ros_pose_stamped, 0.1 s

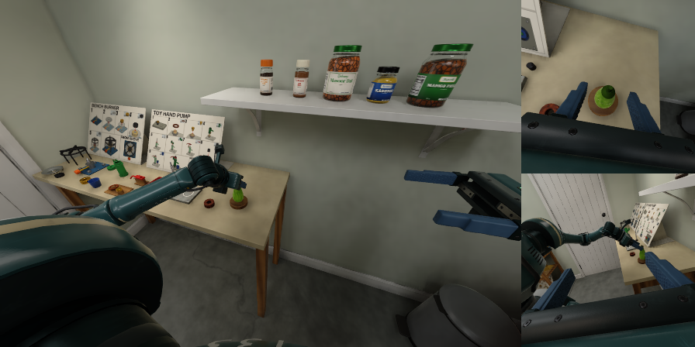R 441 -93 1082, -20 98 -8, 98 20 -5, 110. L 496 372 890, 70 13 -71, 18 -98 0, 63. Base. Camera 107 43 1276, 72 41 -56, 49 -87 0
right_pose: {position: {x: 0.4407, y: -0.0927, z: 1.0817}, orientation: {x: -0.479, y: -0.555, z: -0.416, w: 0.538}}
right_gripper: {position: 0.1100}
left_pose: {position: {x: 0.4963, y: 0.3715, z: 0.8900}, orientation: {x: -0.920, y: -0.082, z: -0.381, w: 0.036}}
left_gripper: {position: 0.0625}
base: {forward: 0.0000, left: 0.0000, turn_left: 0.000}

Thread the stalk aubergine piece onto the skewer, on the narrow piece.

right_pose: {position: {x: 0.4405, y: -0.0926, z: 1.0817}, orientation: {x: -0.479, y: -0.555, z: -0.416, w: 0.538}}
left_pose: {position: {x: 0.4683, y: 0.3764, z: 0.9240}, orientation: {x: -0.921, y: -0.081, z: -0.380, w: 0.035}}
left_gripper: {position: 0.1025}
base: {forward: -0.0003, left: 0.0000, turn_left: 0.000}
